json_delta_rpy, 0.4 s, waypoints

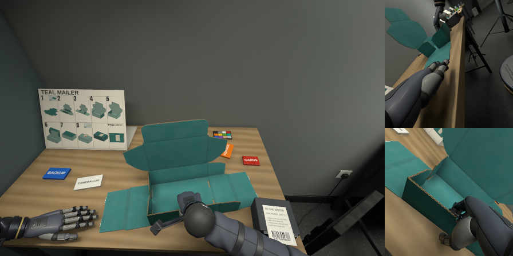R 411 35 895, 0 0 -100, 96 28 0, 33, tips 15 22 125, 21 68 125, 4 70 125, -13 70 122, -28 73 109. L 358 441 830, 10 -25 -96, -35 90 -27, 30, tips 56 -104 74, 27 -143 96, 4 -153 102, -18 -145 98, -40 -123 85. Base. Camera 135 3 1523, 77 2 -64, 3 -100 0

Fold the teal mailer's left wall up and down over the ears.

{"right": {"position": {"x": -0.1, "y": -0.1, "z": 0.0}, "grip": 0.19, "thumb": {"thumb_x": 0.1, "thumb_y": 7.4, "thumb_z": 0.0}, "index": {"index_x": 0.8, "index_y": -8.1, "index_z": 0.0}, "middle": {"middle_x": 0.0, "middle_y": -8.1, "middle_z": 0.0}, "ring": {"ring_x": 0.0, "ring_y": -8.1, "ring_z": 0.0}, "little": {"little_x": -0.1, "little_y": -8.7, "little_z": 0.0}}, "left": {"position": {"x": 0.2, "y": -0.1, "z": 0.2}, "thumb": {"thumb_x": -0.2, "thumb_y": -0.3, "thumb_z": 0.4}, "index": {"index_x": -0.1, "index_y": 0.0, "index_z": -0.1}, "middle": {"middle_x": 0.0, "middle_y": 0.5, "middle_z": -0.4}, "ring": {"ring_x": 0.0, "ring_y": 0.3, "ring_z": 0.3}, "little": {"little_x": 0.1, "little_y": 0.6, "little_z": 0.4}}, "base": {"forward": -0.1, "left": 0.0, "turn_left": 0.0}}
